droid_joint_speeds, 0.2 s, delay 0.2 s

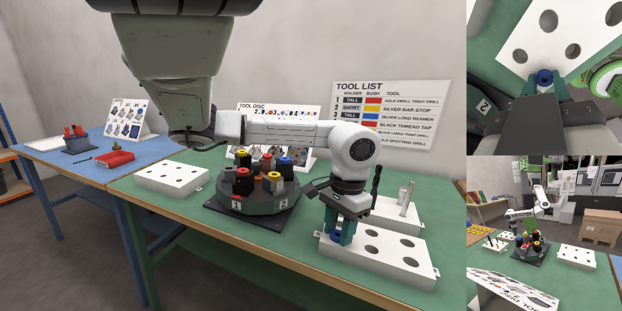R joints -4 61 104 105 -58 -86 -26, 530 -319 49, 0 0 -100, -98 -17 0, 35. Torso joints 555. Base. Camera 188 6 415, 91 -21 -36, -24 -97 -4

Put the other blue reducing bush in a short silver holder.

[-0.03, 0.25, -0.21, 0.24, -0.30, -0.20, -0.08, 1.00, -0.002, 0.000, 0.000, 0.00]
